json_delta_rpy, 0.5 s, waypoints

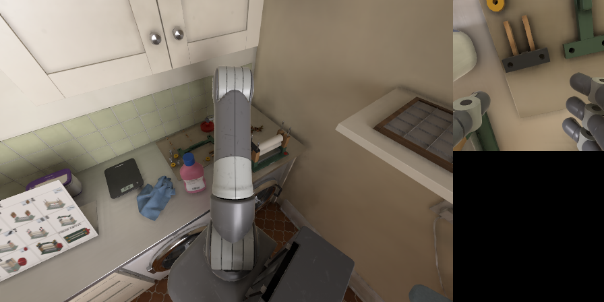R 500 -460 127, -3 1 -100, 85 -53 -3, 90, tips 0 -57 176, 30 55 178, 0 56 179, -30 55 178. Base. Head -49 49. Camera -8 98 861, 43 -49 -76, -75 -66 0

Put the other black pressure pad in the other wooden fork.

{"arm": {"position": {"x": 8.9, "y": 32.3, "z": -43.3}, "rotation": {"roll": -0.5, "pitch": -1.7, "yaw": 18.3}, "thumb": {"thumb_x": 0.0, "thumb_y": -1.1, "thumb_z": 0.0}, "index": {"index_x": 0.0, "index_y": 0.3, "index_z": 0.0}, "middle": {"middle_x": 0.0, "middle_y": -0.4, "middle_z": 0.0}, "ring": {"ring_x": 0.0, "ring_y": 0.7, "ring_z": 0.0}}, "base": {"forward": 0.1, "left": 0.0, "turn_left": 0.1}, "head": {"pan": 0.1, "tilt": 0.0}}
